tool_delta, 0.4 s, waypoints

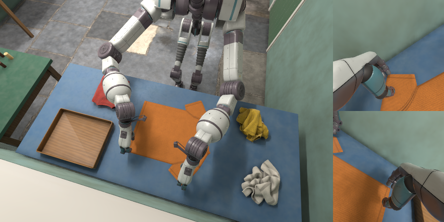R -234 1000 221, 0 100 0, -27 0 -96, 43, tips 22 26 153, 29 90 154, 6 90 154. L 73 1000 43, 1 100 -1, 27 0 96, 43, tips 22 -26 154, 30 -90 154, 6 -89 155. Base. Camera 1053, -2 92 40, 100 2 0

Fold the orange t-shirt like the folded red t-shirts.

R503505531497500500501t500500500i500500500m501500500 L502500532501501500499t500500500i500500500m500500500 B500500500
